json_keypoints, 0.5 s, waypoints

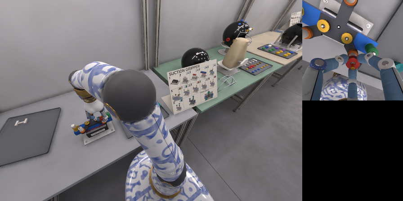R 446 170 147, 0 0 -100, -4 -100 0, 21, tips 0 -18 146, 16 9 146, -17 9 146. Base. Head -30 47. Camera 9 111 657, 59 -34 -73, -50 -87 0
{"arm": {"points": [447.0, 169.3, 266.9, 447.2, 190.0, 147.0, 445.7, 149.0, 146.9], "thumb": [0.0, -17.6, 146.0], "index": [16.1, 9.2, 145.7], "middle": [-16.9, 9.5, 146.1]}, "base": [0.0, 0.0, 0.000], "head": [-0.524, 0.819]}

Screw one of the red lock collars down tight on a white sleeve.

{"arm": {"points": [446.7, 169.1, 266.6, 448.5, 182.4, 146.6, 444.0, 156.7, 146.5], "thumb": [0.0, -1.2, 137.4], "index": [-5.5, -1.7, 132.7], "middle": [4.3, -2.3, 133.0]}}
